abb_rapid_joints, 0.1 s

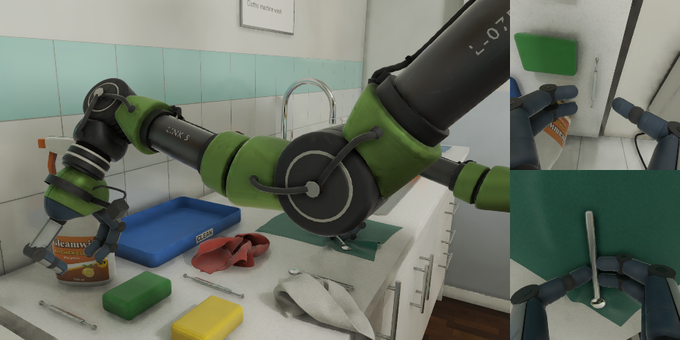R joints 12 -1 104 35 -78 124, 504 -246 0, 3 2 -100, -72 -69 -4, 5, tips 0 -12 129, 12 10 130, -12 10 130. L joints -1 35 69 -40 -97 -91, 700 280 101, 14 0 -99, -5 100 -1, 40, tips 0 29 129, 12 -28 131, -12 -28 131. Torso joints 729. Base. Camera 184 599 381, 53 -81 -24, -84 -55 1
T_ROB_R: MoveAbsJ [12.4,-1.3,103.5,34.6,-77.6,123.8], vmax, fine, tool0;
T_ROB_R: g_MoveTo 4.8;
T_ROB_R: Set_thumb [0.0,-11.8,128.7];
T_ROB_R: Set_index [11.5,10.2,130.0];
T_ROB_R: Set_middle [-11.5,10.0,129.9];
T_ROB_L: MoveAbsJ [-1.1,35.4,68.6,-40.3,-96.9,-90.9], vmax, fine, tool0;
T_ROB_L: g_MoveTo 39.6;
T_ROB_L: Set_thumb [0.0,28.9,129.2];
T_ROB_L: Set_index [11.5,-27.9,130.7];
T_ROB_L: Set_middle [-11.5,-27.9,130.7];
Set_torso [729.3];
Set_base [0.0,0.0,0.0];

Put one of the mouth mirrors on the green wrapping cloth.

T_ROB_R: MoveAbsJ [12.6,-1.7,105.8,33.0,-77.4,127.6], vmax, fine, tool0;
T_ROB_R: g_MoveTo 2.3;
T_ROB_R: Set_thumb [0.0,-9.9,128.1];
T_ROB_R: Set_index [11.5,9.1,130.3];
T_ROB_R: Set_middle [-11.5,8.9,130.2];
T_ROB_L: MoveAbsJ [-1.1,35.4,68.7,-40.3,-97.0,-91.0], vmax, fine, tool0;
T_ROB_L: Set_thumb [0.0,28.6,129.4];
T_ROB_L: Set_index [11.5,-28.3,130.6];
T_ROB_L: Set_middle [-11.5,-28.3,130.6];
Set_base [0.1,0.0,0.0];
